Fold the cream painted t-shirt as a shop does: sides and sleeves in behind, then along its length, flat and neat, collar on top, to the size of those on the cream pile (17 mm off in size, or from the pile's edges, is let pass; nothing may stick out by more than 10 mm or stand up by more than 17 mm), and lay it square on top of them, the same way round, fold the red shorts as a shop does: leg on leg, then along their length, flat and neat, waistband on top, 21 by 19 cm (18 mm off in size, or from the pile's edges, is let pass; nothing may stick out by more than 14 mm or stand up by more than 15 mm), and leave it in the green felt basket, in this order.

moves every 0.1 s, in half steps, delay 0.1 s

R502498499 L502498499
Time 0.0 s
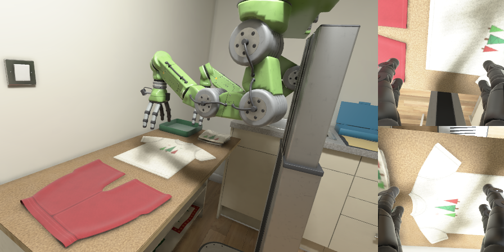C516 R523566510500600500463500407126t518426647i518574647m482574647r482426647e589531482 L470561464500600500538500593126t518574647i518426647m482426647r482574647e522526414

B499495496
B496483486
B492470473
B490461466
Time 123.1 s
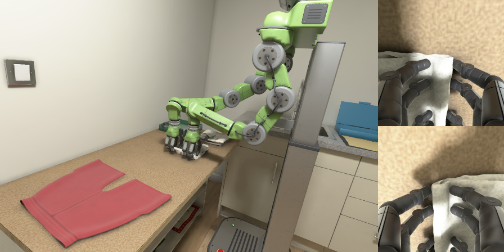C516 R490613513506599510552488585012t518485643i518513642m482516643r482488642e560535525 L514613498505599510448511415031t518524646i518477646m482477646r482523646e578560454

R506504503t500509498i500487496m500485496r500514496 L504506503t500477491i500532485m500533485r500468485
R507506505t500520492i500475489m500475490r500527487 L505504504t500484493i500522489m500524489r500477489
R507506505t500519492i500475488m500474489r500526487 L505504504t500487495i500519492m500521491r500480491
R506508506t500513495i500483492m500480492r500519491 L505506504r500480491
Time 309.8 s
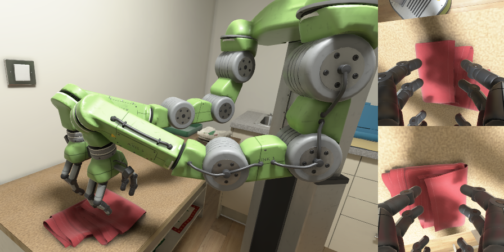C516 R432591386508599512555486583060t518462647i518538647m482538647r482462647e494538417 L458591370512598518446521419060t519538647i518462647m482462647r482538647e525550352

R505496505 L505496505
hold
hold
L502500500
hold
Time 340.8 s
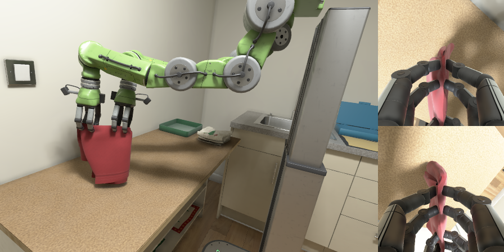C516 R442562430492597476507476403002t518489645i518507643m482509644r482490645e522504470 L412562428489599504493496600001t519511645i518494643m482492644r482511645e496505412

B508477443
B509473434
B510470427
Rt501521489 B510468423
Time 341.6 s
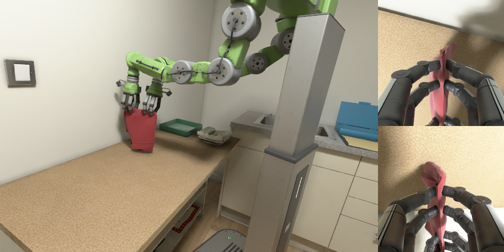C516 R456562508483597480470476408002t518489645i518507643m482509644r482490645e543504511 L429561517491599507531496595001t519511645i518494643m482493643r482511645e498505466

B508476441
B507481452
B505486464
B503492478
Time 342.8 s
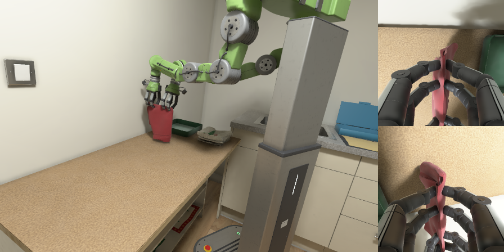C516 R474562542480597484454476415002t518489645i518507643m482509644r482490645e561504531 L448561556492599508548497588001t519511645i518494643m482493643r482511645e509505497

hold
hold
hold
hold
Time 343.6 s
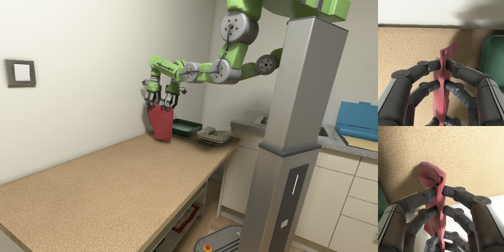C516 R474562542480597484454476415002t518489645i518507643m482509644r482490645e561504531 L448561556492599508548497588001t519511645i518494643m482493643r482511645e509505497

hold
hold
hold
hold
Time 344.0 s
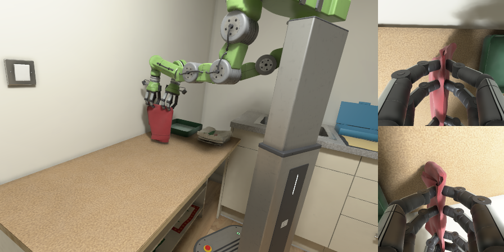C516 R474562542480597484454476415002t518489645i518507643m482509644r482490645e561504531 L448561556492599508548496588001t519511645i518494643m482493643r482511645e509505497

hold
hold
hold
hold
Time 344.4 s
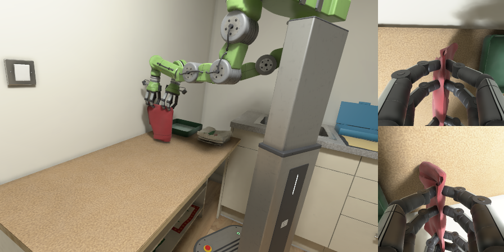C516 R474562542480597484454476415002t518489645i518507643m482509644r482490645e561504531 L448561556492599508548496588001t519511645i518494643m482493643r482511645e509505497

hold
hold
hold
hold
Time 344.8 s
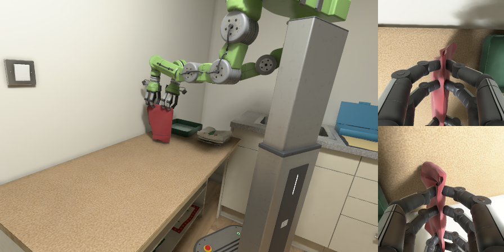C516 R474562542480597484454476415002t518489645i518507643m482509644r482490645e561504531 L448561556492599508548496588001t519511645i518494643m482493643r482511645e509505497

hold
hold
hold
hold
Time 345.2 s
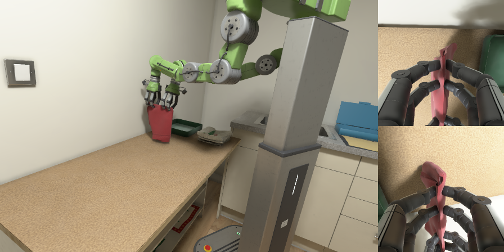C516 R474562542480597484454476415002t518489645i518507643m482509644r482490645e561504531 L448561556492599508548496588001t519511645i518494643m482493643r482511645e509505497

hold
hold
hold
hold
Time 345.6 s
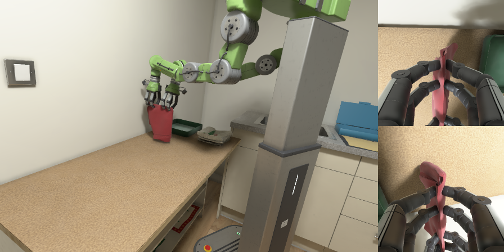C516 R474562542480597484454476415002t518489645i518507643m482509644r482490645e561504531 L448561556492599508548496588001t519511645i518494643m482493644r482511645e509505497

hold
hold
hold
hold
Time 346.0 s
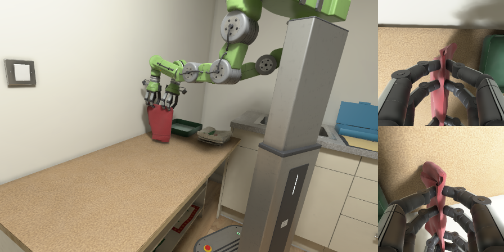C516 R474562542480597484454476415002t518489645i518507643m482509644r482490645e561504531 L448561556492599508548496588001t519511645i518494643m482493644r482511645e509505497

hold
R504496500 L504496500
Re496506502 Le495504504
Re496512502 L503496499e495510504
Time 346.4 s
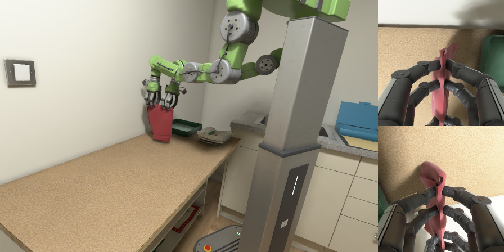C516 R474562542480597484454476415002t518489645i518507643m482509644r482490645e561504531 L448561556492599508548496588001t519511645i518494643m482493644r482511645e509505497

Re496516502 Le495514504
Re496516502 Le495512504
Re495520501 Le495514504
R504494498e493520503 Le494516506
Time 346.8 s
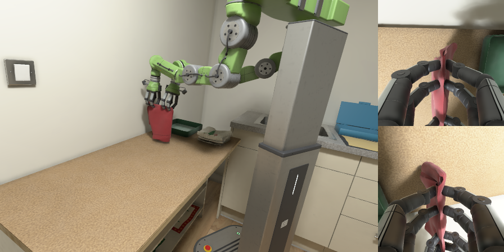C516 R474562542479597484454476415002t518489645i518507643m482509644r482490645e561509531 L448561556492599508548496588001t519511645i518494643m482493644r482511645e508509497

Re493518503 Le494516506
Re493518503 Le494516506
Re493516503 Le494514506
Re493514503 Le494512506
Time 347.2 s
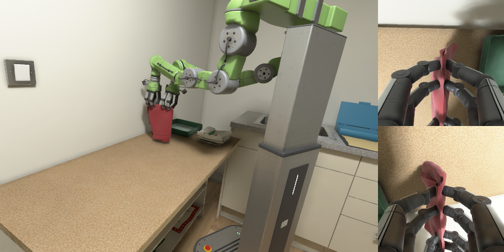C516 R474561542479597484454476415002t518489645i518507643m482509644r482490645e560514531 L448561556492599509548496588001t519511645i518494643m482493644r482511645e508512497

Re493512503 Le494512506
Re493512503 Le494510506
Re493510503 Le494510506
Re493508503 Le494508506
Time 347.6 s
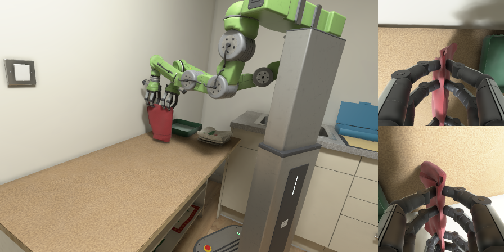C516 R474561542479597484454476415002t518489645i518507643m482509644r482490645e560518532 L448561556492599508548496588001t519511645i518494643m482493644r482511645e508515498

Re493506503 Le495508504
Re496504502 Le495506504
Re496502502 Le495504504
Re496502502 Le495502504
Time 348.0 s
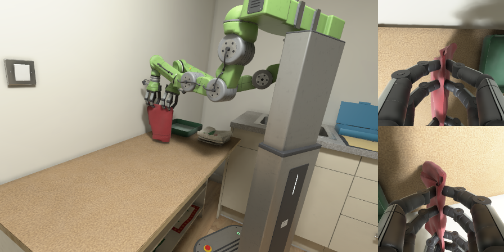C516 R474561542480597484454476415002t518489645i518507643m482509644r482490645e559519532 L448561556492599508548496588001t519511645i518494643m482493644r482511645e507516498

Re496502502 Le495504504
Re496502502 Le495504504
Re496500502 Le495502504
Re496500502 Le496502502
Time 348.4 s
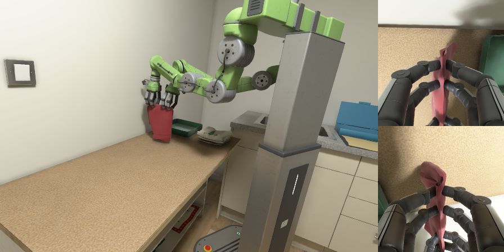C516 R474561542480597484454476415002t518489645i518507643m482509644r482490645e559520532 L448561556492599508548496588001t519511645i518494643m482493644r482511645e507517498

R505498499e496500502 Le496502502
Re496500502 Le496502502
hold
hold
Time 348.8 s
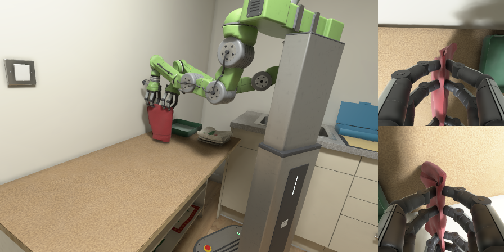C516 R474561542480597484454476415002t518489645i518507643m482509644r482490645e559521532 L448561556492599508548496588001t519511645i518494643m482493644r482511645e507517498

hold
hold
hold
hold
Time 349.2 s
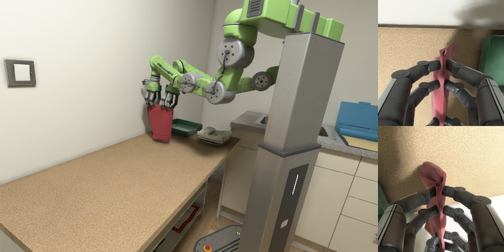C516 R474561542480597484454476415002t518489645i518507643m482509644r482490645e559521532 L448561556492599508548496588001t519511645i518494643m482493644r482511645e507517498

hold
hold
hold
hold
hold
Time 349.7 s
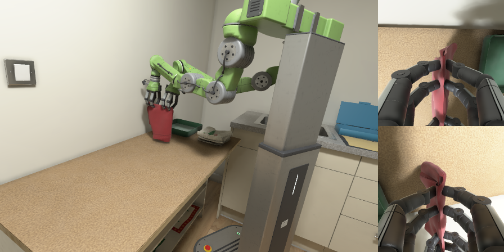C516 R474561542480597484454476415002t518489645i518507643m482509644r482490645e559521532 L448561556492599508548496588001t519511645i518494643m482493644r482511645e507517498

hold
hold
hold
R504498500 L504500500
R503502502 L506504501
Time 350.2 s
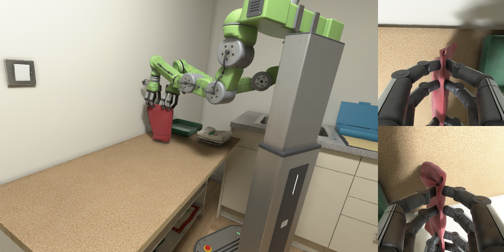C516 R474561542480597484454476415002t518489645i518507643m482509644r482490645e559521532 L448561556492599508548496588001t519511645i518494643m482493644r482511645e507517498

R504508505 L505510503497500501500
R506512506 L506514506
R507518511499500502500 L507518511
R508524514 L508522514499500502500
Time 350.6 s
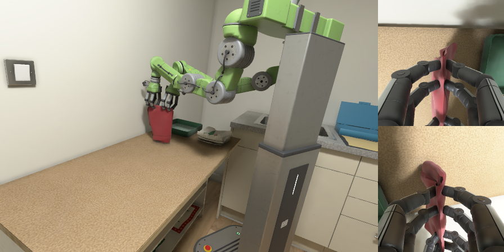C516 R474564543480597484454476415002t518489645i518507643m482509644r482490645e559522533 L449564557492599507548498588001t519511645i518494643m482493644r482511645e507519499

R510526515499502502500 L508526514498500503500
R511528516499502502500 L510528515498500503500
R511528516 L511528516
R511526516499500502500 L511526516499500502500
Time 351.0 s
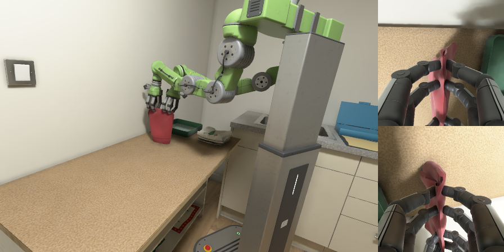C516 R475570547479596483454474415002t518489645i518507643m482509644r482490645e561525534 L450570560491599505547500588001t519511645i518494643m482493644r482511645e508521501

R511524516 L511524516497500501500
R511524516499500502500 L508522517496502502500
R511522516 L508522517
R511522516 L511522516
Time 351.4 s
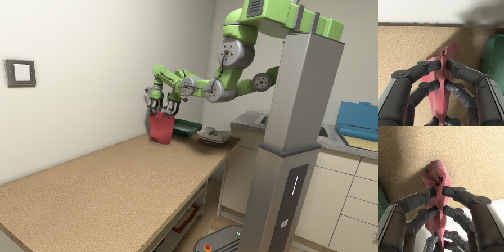C516 R477575550478596482454473415002t518489645i518507643m482509644r482490645e563527536 L451575564490599503548502588001t519511645i518494643m482493644r482511645e508522504

R513522517 L511522516499500502500
R513520517499500502500 L511520516
R513520517 L513520517499500502500
R512520519 L513520517
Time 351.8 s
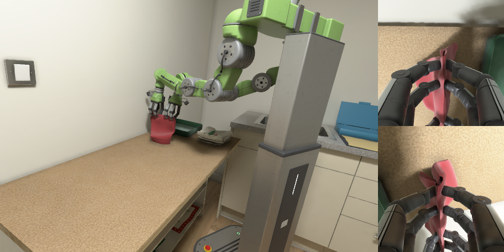C516 R478580554478596481454473415002t518489645i518507643m482509644r482490645e564528538 L453580568490599502548503588001t519511645i518494643m482493644r482511645e508523507

R512520519 L513520517499500502500
R514518520497502501500 L512520519
R515520518 L514520520
R515520518 L515518521499500502500
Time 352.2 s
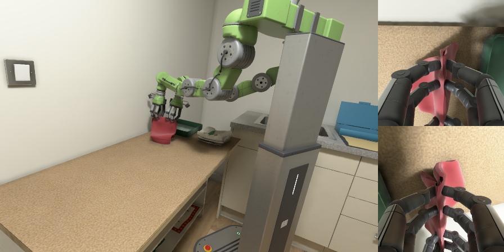C516 R480585558477595480454472416002t518489645i518507643m482509644r482490645e566529540 L455585572489599501548504588001t519511645i518494643m482493644r482511645e509524510

R515518518 L515516518
R513514517499500502500 L511514516
R512510514 L511512513
R509508512 L510508511
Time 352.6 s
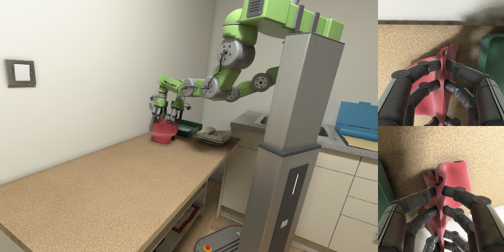C516 R482589562477595479454471416002t518489645i518507643m482509644r482490645e567530542 L457589576489599500547505588001t519511645i518494643m482493644r482511645e509524512

R508504507 L508504507
R507502504 L505502503
hold
hold
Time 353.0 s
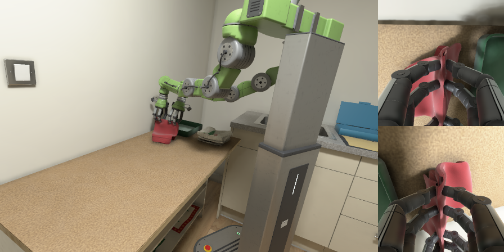C516 R483590564477595480454471416002t518489645i518507643m482509644r482490645e567530542 L458590578489599501548505588001t519511645i518494643m482493644r482511645e509524513

hold
hold
hold
hold
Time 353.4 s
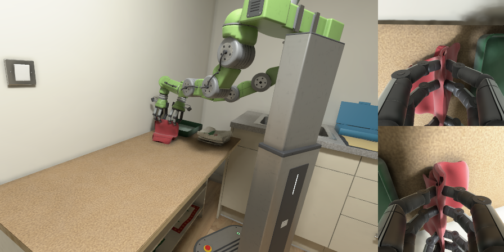C516 R483590564477595480454471416002t518489645i518507643m482509644r482490645e567530542 L458590577489599501548505588001t519511645i518494643m482493644r482511645e509524513

hold
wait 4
R504496498
Re496504502 L504496498e497500505
Re496512502 Le497506505
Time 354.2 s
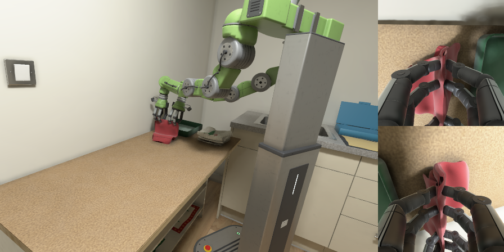C516 R483590564477595480454471416002t518489645i518507643m482509644r482490645e567530542 L458590577489599501548505588001t519511645i518494643m482493644r482511645e509524513

Re496520502 Le497514505
R503494499e495524504 L503496499e497518505
Re495528504 Le497520505
Re494528506 Le496520507
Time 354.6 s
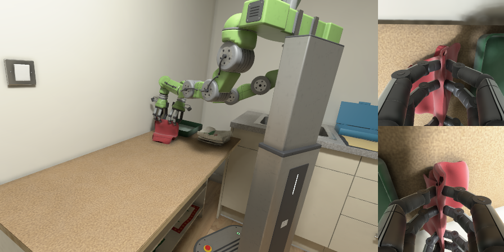C516 R483590564477595480454471416002t518489645i518507643m482509644r482490645e567536542 L458590577488599501548505588001t519511645i518494643m482493644r482511645e509528513

Re494526506 Le496520507
R503498499e492524505 Le496518507
Re494520506 L503498499e496516507
Re494516506 Le496512507
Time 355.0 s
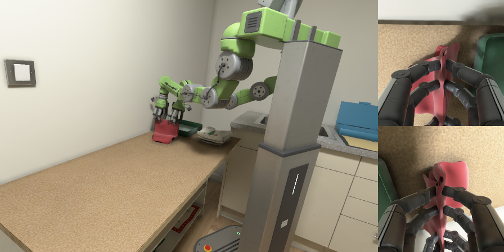C516 R483590564477595480454471416002t518489645i518507643m482509644r482490645e567543543 L458590577488599501548505588001t519511645i518494643m482493644r482511645e509533513

Re495510504 L503500499e496508507
Re496504502 Le497504505
L504498498
hold
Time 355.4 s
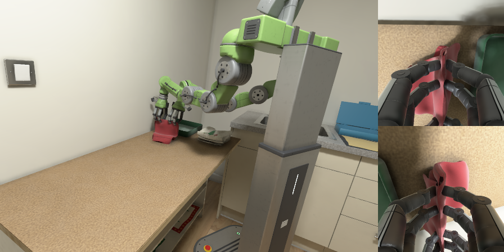C516 R483590564477595480454471416002t518489645i518507643m482509644r482490645e566544543 L458590578489599501548505588001t519511645i518494643m482493644r482511645e509534513

hold
hold
hold
B501498500
B507489500
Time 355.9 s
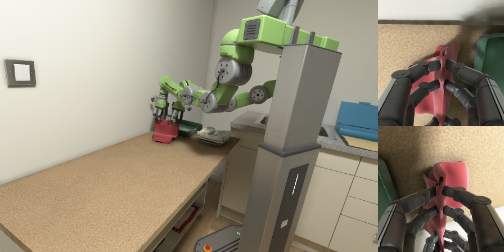C516 R483590564477595480454471416002t518489645i518507643m482509644r482490645e566544543 L458590577489599501548505588001t519511645i518494643m482493644r482511645e509534513

B516475500
B523462500
B527456500
B527457499
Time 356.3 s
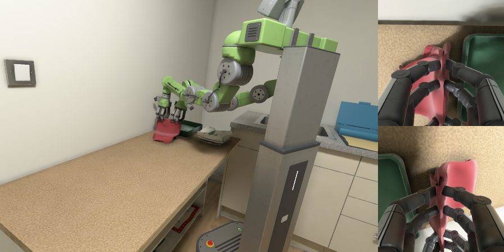C516 R488590575477595480454471416002t518489645i518507643m482509644r482490645e571544552 L463590588489599501548504588001t519511645i518494643m482493644r482511645e514534523

R504498498 L501496498499500502500 B522465499
L496496488 B513479500
hold
hold
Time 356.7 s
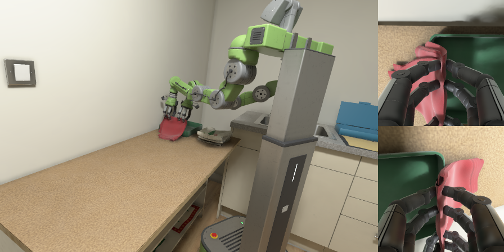C516 R496590590476595479454470416002t518489645i518507643m482509644r482490645e579545567 L471590604488599500548506588001t519511645i518494643m482493644r482511645e522534538

hold
hold
hold
hold
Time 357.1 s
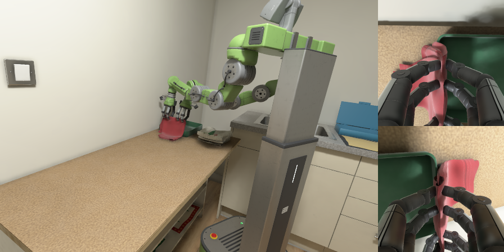C516 R495590587477595480454471416002t518489645i518507643m482509644r482490645e578544567 L470590601488599500547505588001t519511645i518494643m482493644r482511645e521534538

hold
hold
hold
hold
